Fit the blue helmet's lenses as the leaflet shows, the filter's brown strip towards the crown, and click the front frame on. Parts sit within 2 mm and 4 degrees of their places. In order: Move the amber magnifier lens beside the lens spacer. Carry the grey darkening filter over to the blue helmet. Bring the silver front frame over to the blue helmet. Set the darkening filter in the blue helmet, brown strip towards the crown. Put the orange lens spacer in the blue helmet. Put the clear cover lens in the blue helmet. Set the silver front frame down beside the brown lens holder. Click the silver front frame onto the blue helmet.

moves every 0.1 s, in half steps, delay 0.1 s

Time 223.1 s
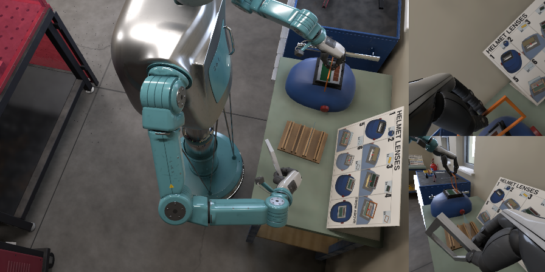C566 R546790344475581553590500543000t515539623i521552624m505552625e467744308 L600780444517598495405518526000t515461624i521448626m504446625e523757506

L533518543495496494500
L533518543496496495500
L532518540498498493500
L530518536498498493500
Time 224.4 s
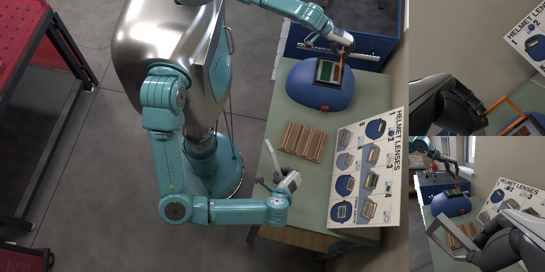C566 R546790344475581553590500543000t515539623i521552624m505552625e467744308 L613787459526596491406527521000t515461624i521448626m504446625e521755514

L501514498500498497500
L500514500500498497500
L500512500
L500510500501498498500
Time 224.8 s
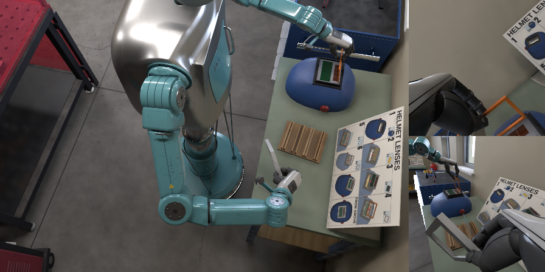C566 R546790344475581553590500543000t515539623i521552624m505552625e467744308 L613790459528596491406529520000t515461624i521448626m504446625e519756513

L500508500
L500508500
L501506498
L501504498
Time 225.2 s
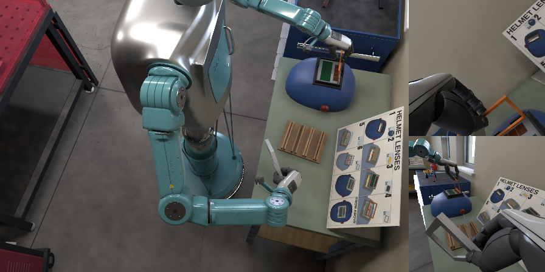C566 R546790344475581553590500543000t515539623i521552624m505552625e467744308 L613791459528596492406529519000t515461624i521448626m504446625e519757512

hold
hold
L500502500t503487495i499510496
hold
L503502500500502497500
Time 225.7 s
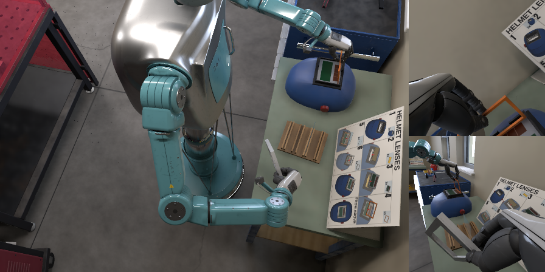C566 R546790344475581553590500543000t515539623i521552624m505552625e467744308 L613792459528596492406529519000t515461624i521448626m504446625e519757512

L504504501
L505504504498500499500
L504504501498500499500
hold
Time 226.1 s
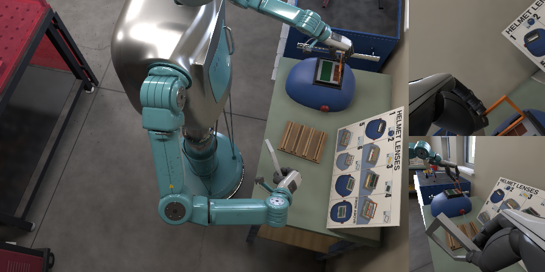C566 R546790344475581553590500543000t515539623i521552624m505552625e467744308 L614793459530595491407531520000t515461624i522448626m504446625e519757512

L501502498
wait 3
Lt501500500i499497501m500496500
Lt501500500
Lt500499500i499497501m501496500
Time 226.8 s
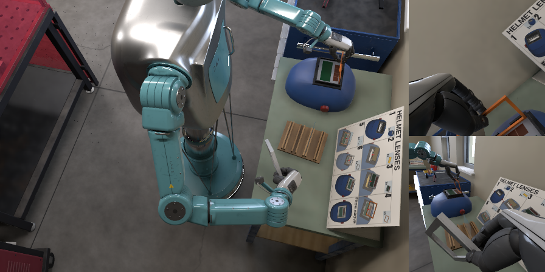C566 R546790344475581553590500543000t515539623i521552624m505552625e467744308 L614793459530595491407531520000t515461624i522447626m504445625e519757512

Li499497501m501496500
Li499497501
L500500500t499500500i500497501m499497500
Lt500501500i501497501m500497500
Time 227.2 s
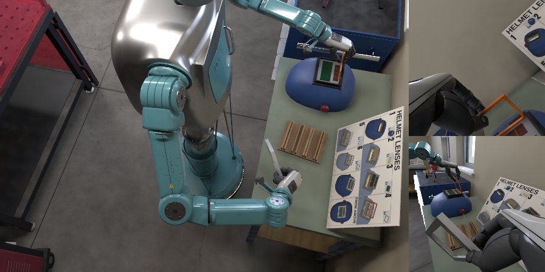C566 R546790344475581553590500543000t515539623i521552624m505552625e467744308 L614793459530595491407531520005t516461624i520442628m504440624e519757512

Li501497501m500497500
Li500497501m500496500
Li500497501m500496500
Li500497500m500496500
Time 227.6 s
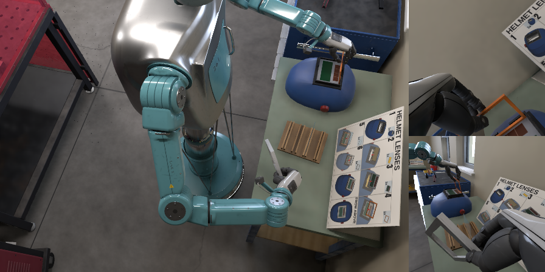C566 R546790344475581553590500543000t515539623i521552624m505552625e467744308 L614793459530595491407531520009t515461624i521438628m504436624e519757511

Li500497500m500495500
Li500497500m500495500
L497500500i500497500m500495501
L494502501i500497500m500494501
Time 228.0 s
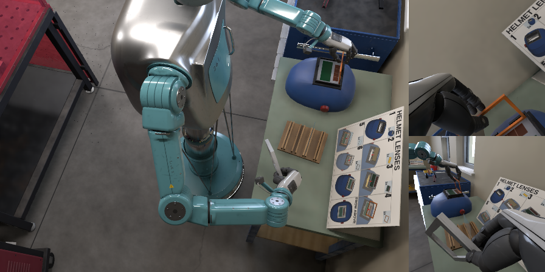C566 R546790344475581553590500543000t515539623i521552624m505552625e467744308 L614793459530595491407531520014t515461624i521435628m504430624e519757512

L492504504i500497500m500495501e494498508
L489506504i500497500m500496500e491498511
L485508503i500497500
L482510504i500497500
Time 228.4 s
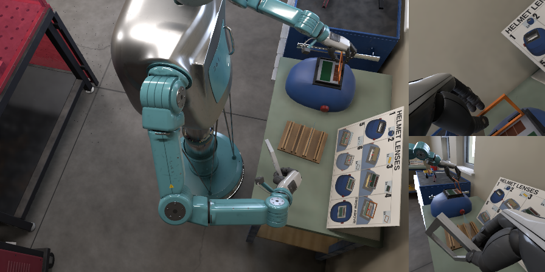C566 R546790344475581553590500543000t515539623i521552624m505552625e467744308 L613794460530595491407531520018t515462624i521432628m504424626e517757513

L484512505i500497500
L484514505t500499500i500497500
L484514505i500497500
L484516505i500497500
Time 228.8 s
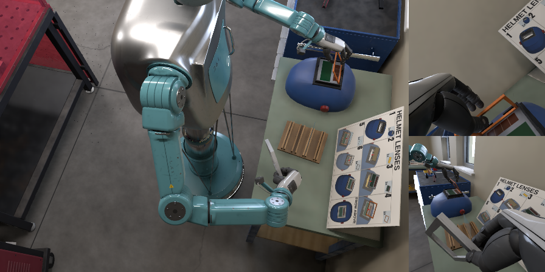C566 R546790344475581553590500543000t515539623i521552624m505552625e467744308 L609796460530595491407531520021t515462624i521428628m504423625e514758514

L484516505i500497500
L484518505i500497500
L485518503i500497500
L488518503i500497500
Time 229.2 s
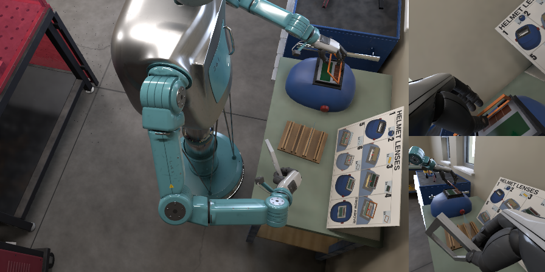C566 R546790344475581553590500543000t515539623i521552624m505552625e467744308 L606800462530595491407531520022t516461624i521424628m504423625e510759515

L489518501i500497500
L490520503i500497500
L490520503i500497499
L493518502i500497499
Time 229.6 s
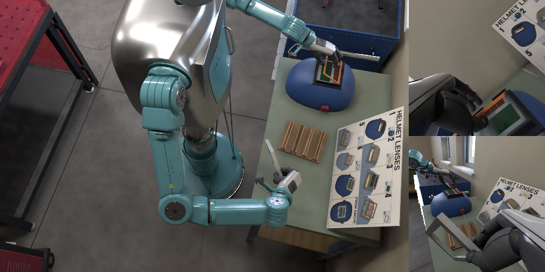C566 R546790344475581553590500543000t515539623i521552624m505552625e467744308 L603804462530595491407531520024t516461624i521421628m504423625e507760515

L494518501i500497499
L494516501i500498499
L494514501i500500499
L496512502i500502500
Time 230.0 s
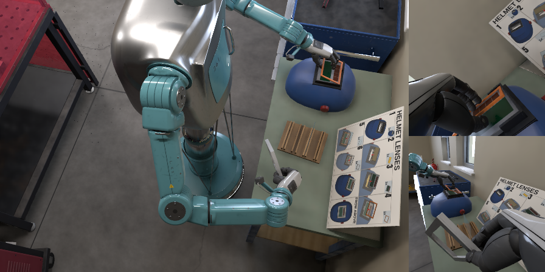C566 R546790344475581553590500543000t515539623i521552624m505552625e467744308 L602808462530595491407531520025t516461624i521417627m504423625e506761514

L499508502i500503500
L500504500
hold
L500502500
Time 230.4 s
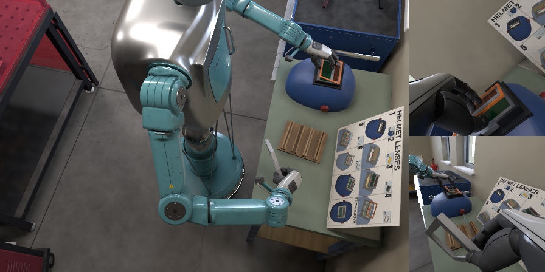C566 R546790344475581553590500543000t515539623i521552624m505552625e467744308 L601810463530595491407531520024t516461624i521420627m504423625e505761513

Li500501499
hold
Li500501499
L498500499i500502499
L497502500
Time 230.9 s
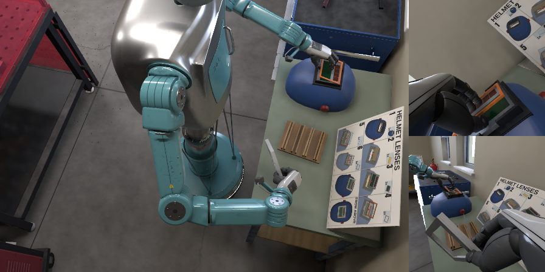C566 R546790344475581553590500543000t515539623i521552624m505552625e467744308 L601810463530595491407531520023t516461624i521422626m504423625e505761513

L494504501
L493504502
L493504502
L493504502
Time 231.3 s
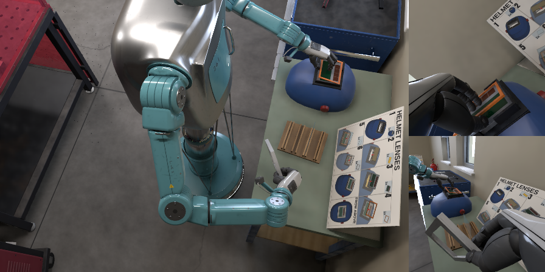C566 R546790344475581553590500543000t515539623i521552624m505552625e467744308 L600810463530595491407531520022t516461624i521424625m504423625e504761513

L493506502
L492506501
L492506501
L493504502
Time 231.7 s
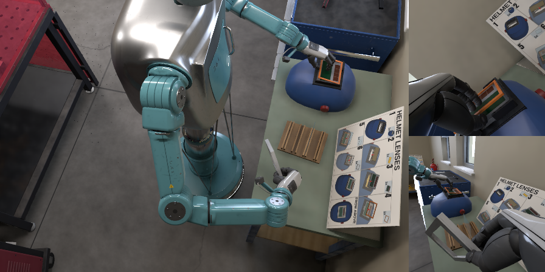C566 R546790344475581553590500543000t515539623i521552624m505552625e467744308 L598811463530595491407531520019t516458623i521424625m504423625e503761514

L496502502
L493500502t500501500
L492500501
L493498502
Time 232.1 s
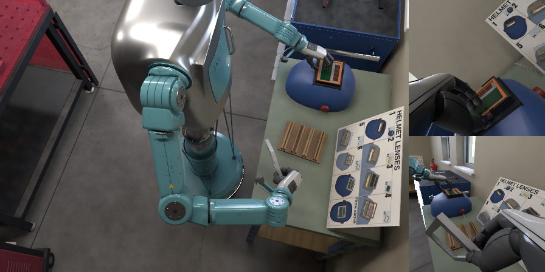C566 R546790344475581553590500543000t515539623i521552624m505552625e467744308 L597812464530595491407531520022t515461624i521424625m504423625e501762514

hold
hold
hold
L498494499t500515500i500507500m500507500
L497486498
